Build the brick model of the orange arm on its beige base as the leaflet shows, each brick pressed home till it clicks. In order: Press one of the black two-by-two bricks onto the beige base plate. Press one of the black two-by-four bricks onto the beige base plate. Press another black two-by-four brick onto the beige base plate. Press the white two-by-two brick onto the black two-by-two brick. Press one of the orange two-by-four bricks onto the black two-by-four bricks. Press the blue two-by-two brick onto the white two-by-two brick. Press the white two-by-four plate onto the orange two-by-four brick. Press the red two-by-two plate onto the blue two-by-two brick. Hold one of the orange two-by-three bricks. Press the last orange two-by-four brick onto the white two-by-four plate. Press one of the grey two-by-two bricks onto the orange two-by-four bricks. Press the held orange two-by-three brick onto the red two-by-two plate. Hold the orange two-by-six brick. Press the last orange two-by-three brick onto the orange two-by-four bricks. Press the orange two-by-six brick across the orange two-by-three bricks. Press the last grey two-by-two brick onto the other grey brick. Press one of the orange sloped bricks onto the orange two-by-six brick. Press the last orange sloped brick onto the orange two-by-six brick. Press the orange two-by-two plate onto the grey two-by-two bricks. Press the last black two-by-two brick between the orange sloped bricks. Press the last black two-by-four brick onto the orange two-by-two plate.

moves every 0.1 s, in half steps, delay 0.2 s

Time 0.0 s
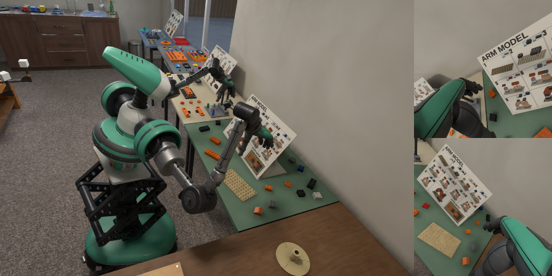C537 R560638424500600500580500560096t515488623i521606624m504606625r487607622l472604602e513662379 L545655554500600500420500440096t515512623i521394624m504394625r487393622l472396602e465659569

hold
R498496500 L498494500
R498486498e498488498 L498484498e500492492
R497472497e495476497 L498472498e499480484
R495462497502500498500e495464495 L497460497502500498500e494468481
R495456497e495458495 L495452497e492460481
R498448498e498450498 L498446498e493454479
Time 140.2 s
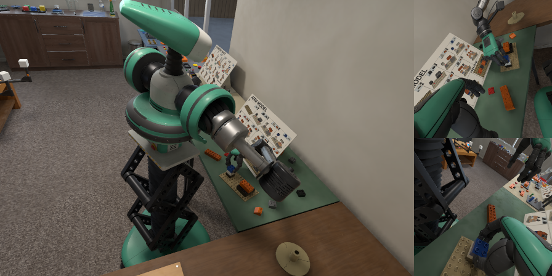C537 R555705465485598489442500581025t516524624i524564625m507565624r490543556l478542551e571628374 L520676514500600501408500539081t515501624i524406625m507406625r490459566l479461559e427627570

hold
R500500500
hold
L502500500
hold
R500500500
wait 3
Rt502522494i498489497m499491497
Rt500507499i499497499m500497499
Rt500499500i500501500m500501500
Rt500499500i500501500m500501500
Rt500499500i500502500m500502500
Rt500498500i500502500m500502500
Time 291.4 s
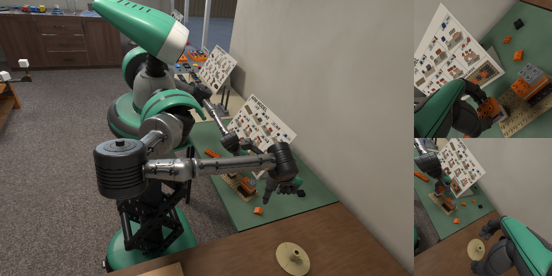C537 R564632364495600495568507573050t515514625i523579626m506579625r490540566l479539559e470583333 L558694461487598515416497445026t515475624i524434625m507435626r490457556l478458551e508637517

hold
L498502500502500500500
L498504502504498499500
L497504503504498501500
L497506505504498501500
L499506504
L500506500502498500500
L500504500
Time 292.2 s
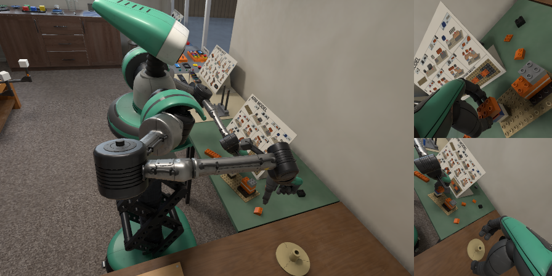C537 R564632364495600495568507573050t515514625i523579626m506579625r490540566l479539559e470583333 L557695462486597518417499444026t515475624i524434625m507435626r490457556l478458551e508638517

L500502500
L500502502
L500504502
hold
L500504500
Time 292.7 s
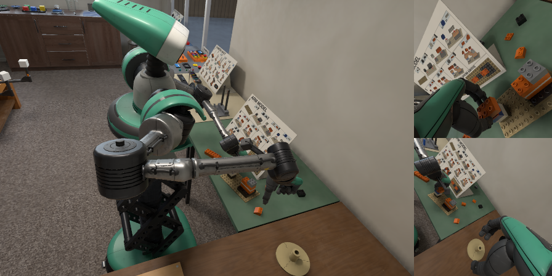C537 R564632364495600495568507573050t515514625i523579626m506579625r490540566l479539559e470583333 L557697462486597518417499444026t515475624i524434625m507435626r490457556l478458551e508638516

hold
L500506500t504469489i498514495m499515493e496512499
hold
L500508502e491516498
hold
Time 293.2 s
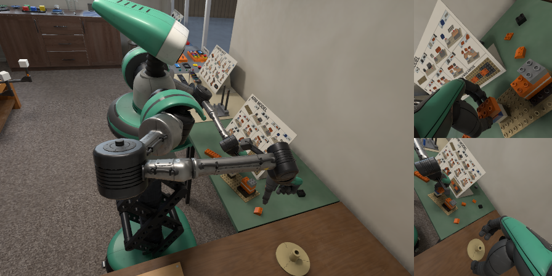C537 R564632364495600495567507573050t515514625i523579626m506579625r490540566l479539559e470584333 L557697462486597518418499443026t515475624i524434625m507435625r490457556l478458551e507639516

L500510502
L500512502
L498512500
L498512500
hold
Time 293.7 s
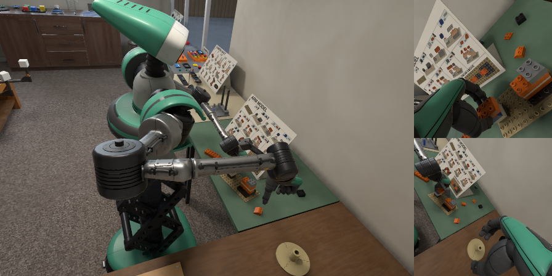C537 R563632364495600495568507573050t515514625i523579626m506579625r490540566l479539559e470583333 L558698462486597518418499443025t515475624i523434625m507435625r490457556l478458551e506641515

L498514500
L498516500
hold
L498516502
L498518502
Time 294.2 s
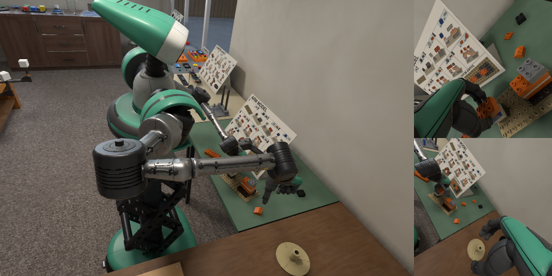C537 R563632364495600495568507573050t515514625i523579626m506579625r490540566l479539559e470583333 L557698462487597518418500443025t515475624i523434625m507435625r490457556l478458551e506641515

hold
L498520502
L498522502
L498524500
L498526500
hold
L497526503
L504500499500500500500
L504500499
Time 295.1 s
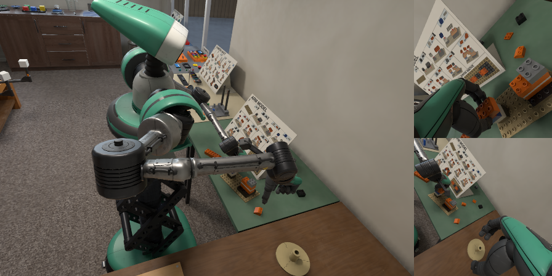C537 R563632364495600495568507573050t515514625i523579626m506579625r490540566l479539559e470583333 L558698462487597518418500443025t514475624i523435624m507435624r490457556l478458551e506641515

Lt503468488
hold
hold
hold
L500500500
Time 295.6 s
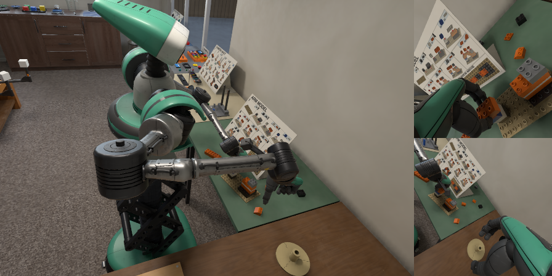C537 R564632364495600495568507573050t515514625i523579626m506579625r490540566l479539559e470584333 L558698462487598518418500443026t515475624i523435624m507435625r490457556l478458551e506641515

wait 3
Lt501479494i499509498m499510497
Lt500495499i500502499m500503499
Lt500501500i500499500m500499500
Lt500501500i500499500m500499500
Lt500501500i500498500m500498500
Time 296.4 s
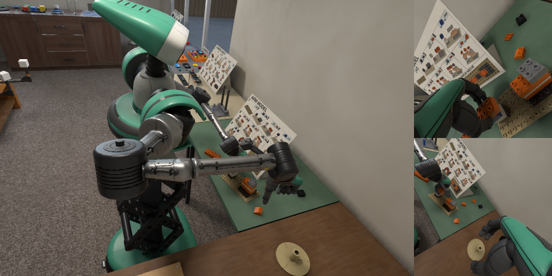C537 R564632364495600495568507573050t515514625i523579626m506579625r490540566l479539559e470584333 L558698462487597518418500443029t515477624i524433625m507434625r490457556l478458551e506641515

Lt500502500i500498500m500498500
Lt500506499i500493500m500493499r500501502l500501501
Lt500510500i500488501m500489500r501503503l501502503
Lt500507500i500491500r500502506l501502505
Lt500503500i500496500r500501504
Lr500500503
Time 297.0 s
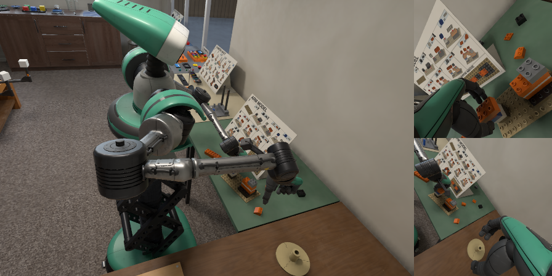C537 R564632364495600495568507573050t515514625i523579626m506579625r490540566l479539559e470584333 L558698462487597518418500443049t515486624i524422625m507422625r490460559l479460554e506641515

Lr500500502l500500502
Lr500500502
L498500502r500500502l500500502
Lr500500502l500500502
L498496502r500500502
L498494500
L500492500r500500501
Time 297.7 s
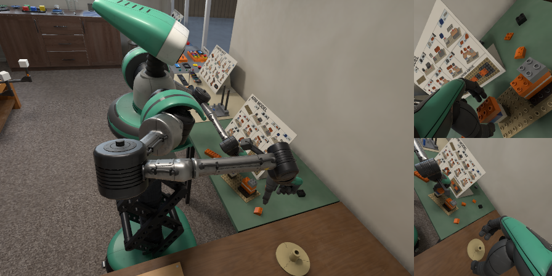C537 R564632364495600495568507573050t515514625i523579626m506579625r490540566l479539559e470584333 L558698462487597518418500443050t515486624i524421625m507421625r490460565l479461559e506641515

L502490498
L500488498
L500490500
L500494502
hold
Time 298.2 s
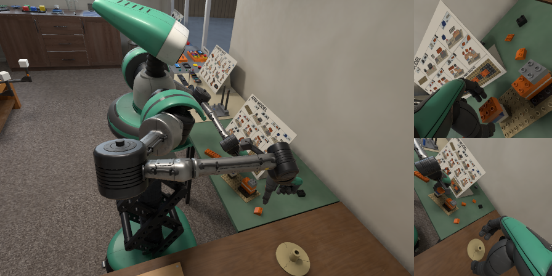C537 R564632364495600495568507573050t515514625i523579626m506579625r490540566l479539559e470584333 L558696462487598518418500443050t515486624i524421625m507421625r490460566l479461559e506640516

hold
L502490500
L500482502
L496480511498498498500
L489482525497494497500
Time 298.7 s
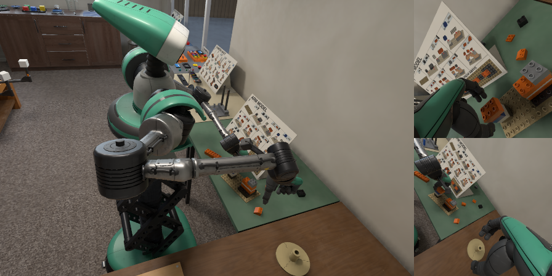C537 R564632364495600495568507573050t515514625i523579626m506579625r490540566l479539559e470584333 L558693462487597518418500443050t515486624i524421625m507421625r490460566l479461559e507640516

L476484540495490497500
L464488553493488495500
L453498567490484492500e463510575
L447510577490482492500
L451522576490482492500
